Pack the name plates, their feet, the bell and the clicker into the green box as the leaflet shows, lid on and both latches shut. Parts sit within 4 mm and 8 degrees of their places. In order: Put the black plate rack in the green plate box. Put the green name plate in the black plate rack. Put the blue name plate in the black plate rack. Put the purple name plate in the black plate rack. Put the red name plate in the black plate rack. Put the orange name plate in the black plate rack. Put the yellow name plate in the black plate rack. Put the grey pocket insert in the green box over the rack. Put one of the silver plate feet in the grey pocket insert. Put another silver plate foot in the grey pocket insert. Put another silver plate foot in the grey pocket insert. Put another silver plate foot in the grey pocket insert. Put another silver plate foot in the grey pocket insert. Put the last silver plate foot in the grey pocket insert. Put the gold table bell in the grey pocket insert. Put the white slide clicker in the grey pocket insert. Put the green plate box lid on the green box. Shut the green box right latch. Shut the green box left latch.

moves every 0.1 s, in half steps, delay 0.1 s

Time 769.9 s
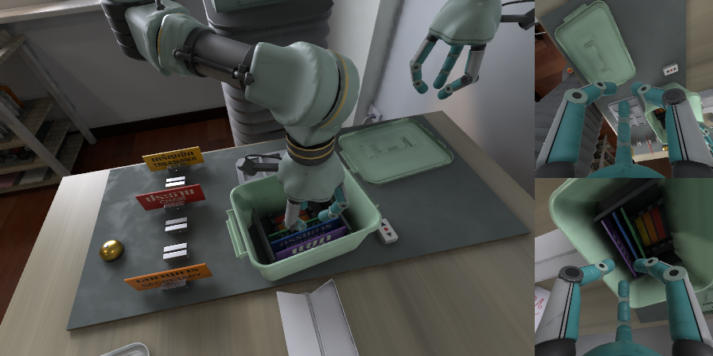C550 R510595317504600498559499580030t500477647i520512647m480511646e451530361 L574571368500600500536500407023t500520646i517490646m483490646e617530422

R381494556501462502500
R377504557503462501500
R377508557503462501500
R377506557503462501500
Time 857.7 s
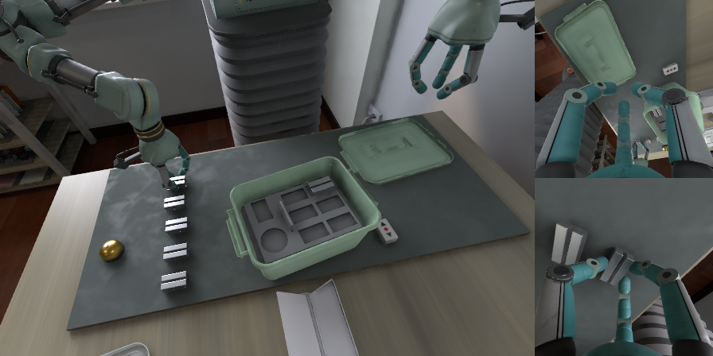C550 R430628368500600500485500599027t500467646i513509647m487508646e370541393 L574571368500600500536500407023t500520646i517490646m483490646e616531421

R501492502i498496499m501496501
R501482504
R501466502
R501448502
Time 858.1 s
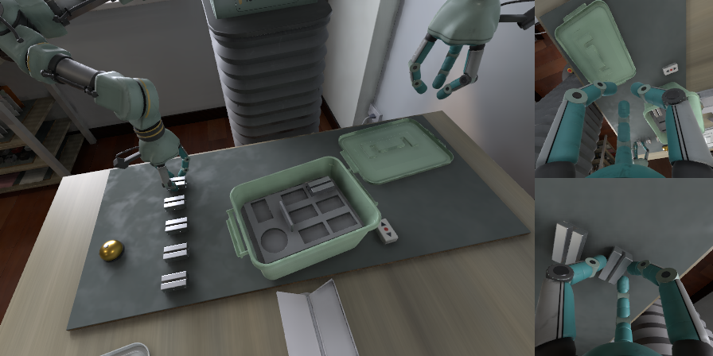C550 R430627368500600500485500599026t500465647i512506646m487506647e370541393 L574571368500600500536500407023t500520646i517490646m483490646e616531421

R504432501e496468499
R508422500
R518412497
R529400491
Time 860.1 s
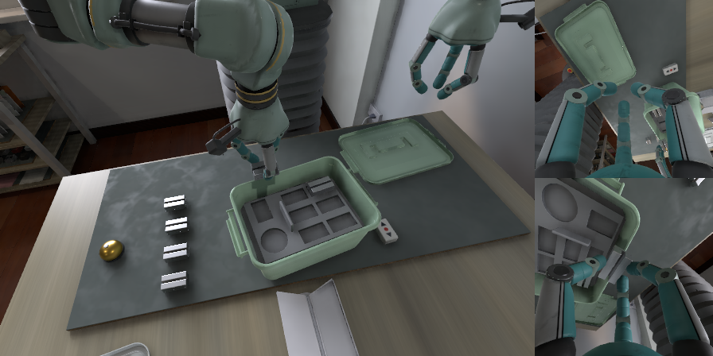C550 R494590343496599512469488594026t500464647i512506646m487505647e430523361 L574571368500600500536500407023t500520646i517490646m483490646e616531421

R561534481
R532548494
R509552503
R498548507
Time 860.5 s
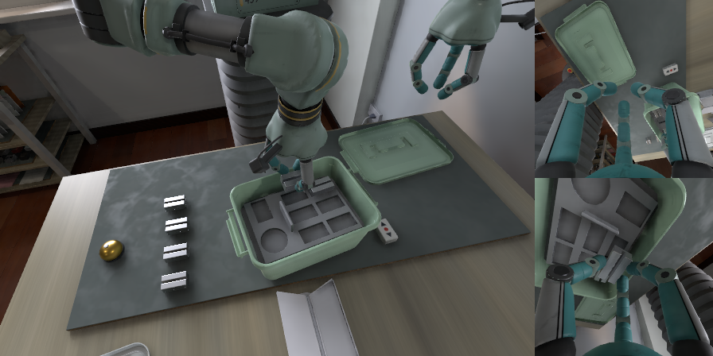C550 R506594339495599514466485593026t500464647i512506646m487505647e445526360 L574571368500600500536500407023t500520646i517490646m483490646e616531421

R496542508
R496536508499500498500
R498530507
R497526505
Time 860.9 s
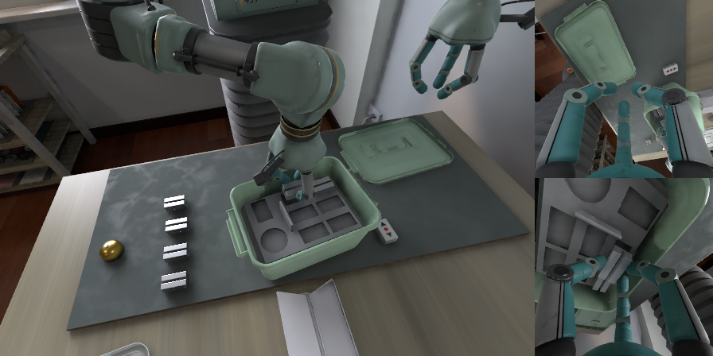C550 R506602340495599514466485593026t500464647i512506646m487505647e445531360 L574571368500600500536500407023t500520646i517490646m483490646e616531421

R497520505
hold
hold
hold
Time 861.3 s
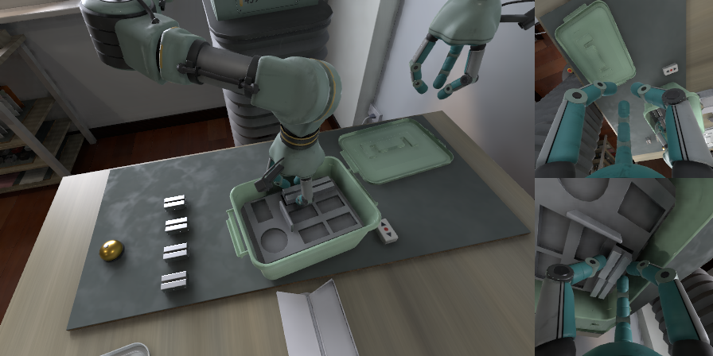C550 R506606340495599514466485593026t500464647i512506646m487505647e445534360 L574571368500600500536500407023t500520646i517490646m483490646e616531421

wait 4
R497496503
hold
hold
R496498501
hold
hold
R497498503
hold
R497498505497498499500
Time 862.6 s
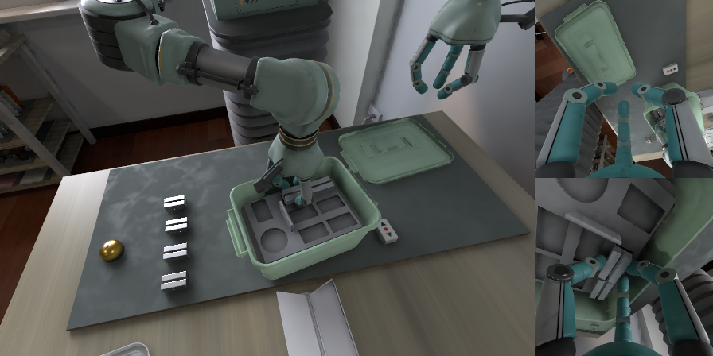C550 R506606340495599514466486593026t500464647i512506646m487505647e445534360 L574571368500600500536500407023t500520646i517490646m483490646e616531421

R497498505497498497500
R497500505
R495500506499500496500
hold
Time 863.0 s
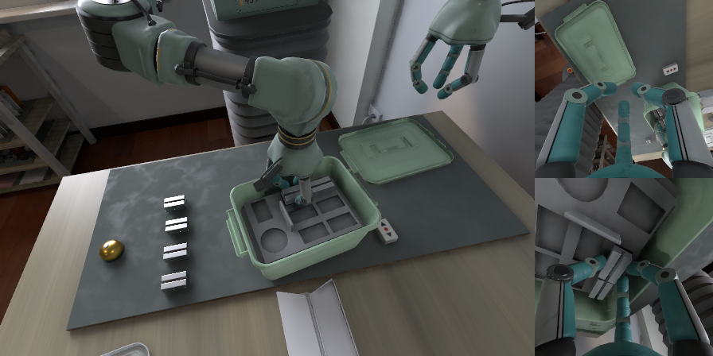C550 R506606340496599512465487593026t500464647i512506646m487505647e444534360 L574571368500600500536500407023t500520646i517490646m483490646e616531421

R495498504497500497500
hold
hold
R497498503499500496500
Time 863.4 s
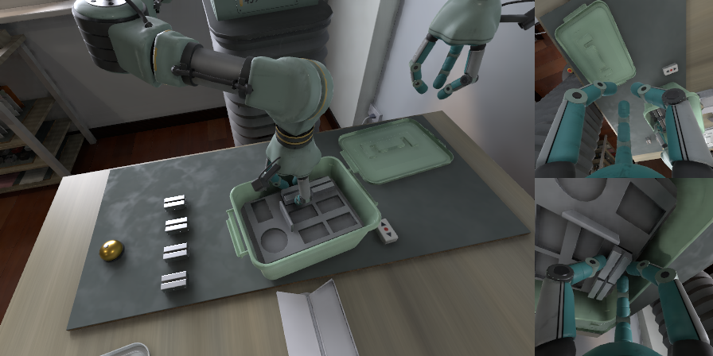C550 R505606341498599511464489593026t500464647i512506646m487505647e442535360 L574571368500600500536500407023t500520646i517490646m483490646e616531421

R497498503
R495498506497500497500
R497498505
R497500505497498499500
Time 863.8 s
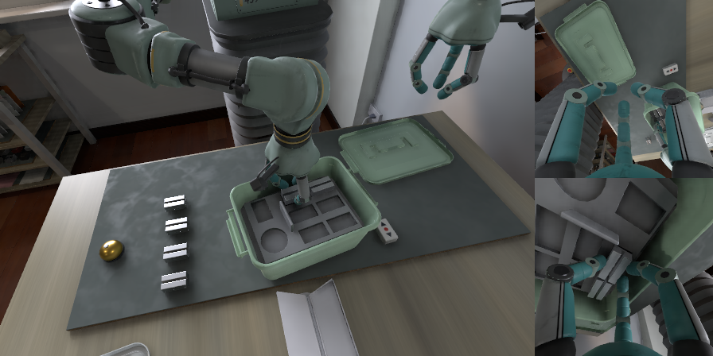C550 R505606341499599511464490593026t500464647i512506646m487505647e441535360 L574571368500600500536500407023t500520646i517490646m483490646e616531421

hold
R497502503499498498500
R499504503499500498500
R499508503
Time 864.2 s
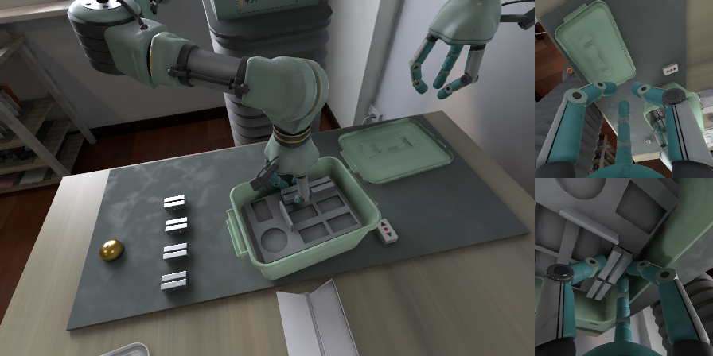C550 R505607341500600510463491593026t500464647i512506646m487505647e440535360 L574571368500600500536500407023t500520646i517490646m483490646e616531421

R499508503
hold
hold
R499498503
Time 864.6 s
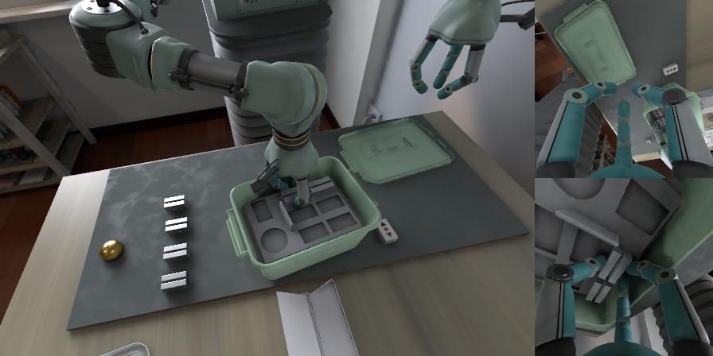C550 R505609341500600510464491593026t500464647i512506646m487505647e440536360 L574571368500600500536500407023t500520646i517490646m483490646e616531421

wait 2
Rt500490500i504502500m496502500
Rt500489500
Rt500489500
Ri504503500m496502500
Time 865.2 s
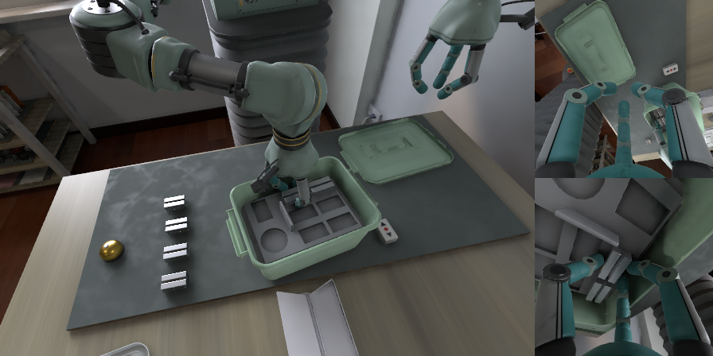C550 R505609341500600510464491593033t500458647i514507646m485506647e440537360 L574571368500600500536500407023t500520646i517490646m483490646e616531421

Rt500500499i504503500m498502500
Rt500503500i503502501m499502500
Ri501501501m500502500
hold
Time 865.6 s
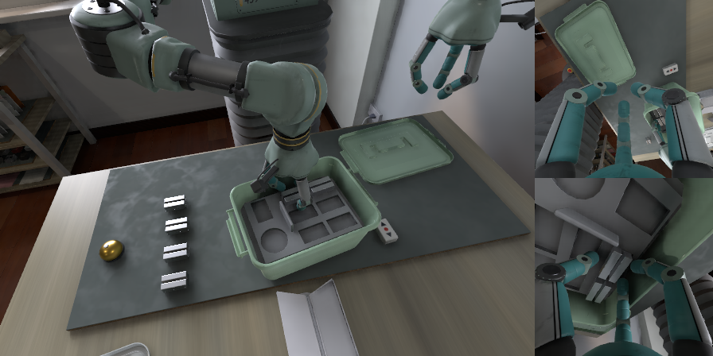C550 R505609341500600510464491593041t500454647i518510646m482509647e440537360 L574571368500600500536500407023t500520646i517490646m483490646e616531421

Rt500501500
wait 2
R497488503
R497478503
R496462501
R497448499
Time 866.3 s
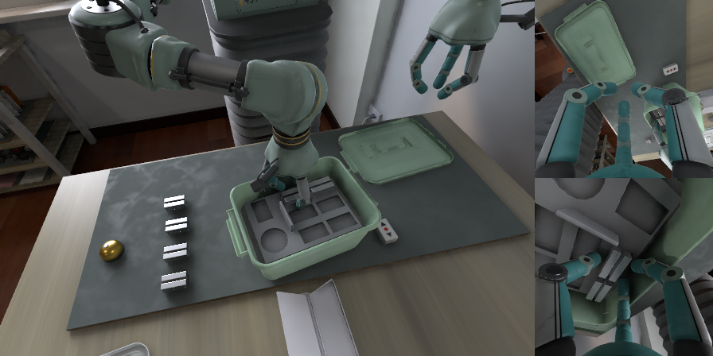C550 R505608341500600510464491593040t500456647i518510647m482510647e440536360 L574571368500600500536500407023t500520646i517490646m483490646e616531421

R496430495
R495418491500502500500
R482422483498510501500
R467440475498522501500
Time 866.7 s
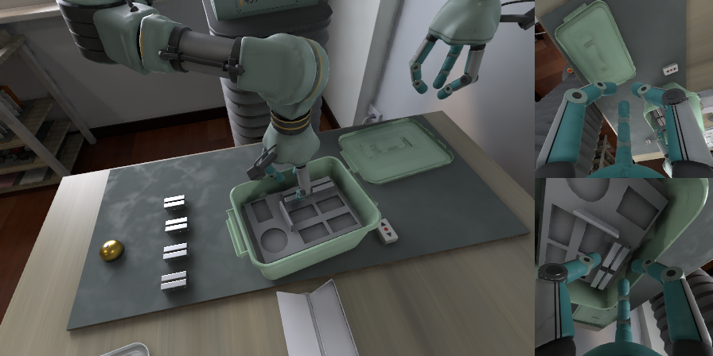C550 R505598340500600510464491593040t500456647i518510647m482510647e439530360 L574571368500600500536500407023t500520646i517490646m483490646e616531421

R449466463496536501500
R434484456497544503500
R424496450497550503500
R419502450497552503500
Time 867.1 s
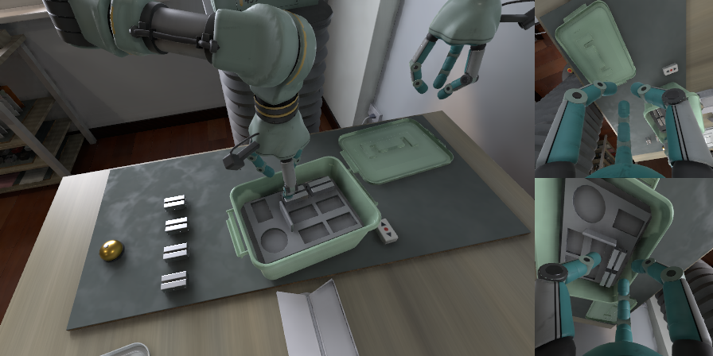C550 R499591335501600508479492597040t500456647i518510647m482510647e434525360 L574571368500600500536500407023t500520646i517490646m483490646e616531421

R420504451497552503500
R423506453497552503500
R423506453497552503500
R423504453497552503500
